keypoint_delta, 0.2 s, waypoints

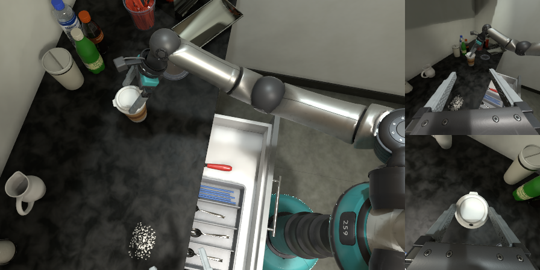R -193 742 368, -52 84 -15, -28 0 96, 77. L -32 557 -53, -31 34 89, 94 -6 35, 80. Camera 1015, 2 95 32, 100 -2 0

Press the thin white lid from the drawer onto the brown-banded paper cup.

R500504500495500517505500483 L500500500
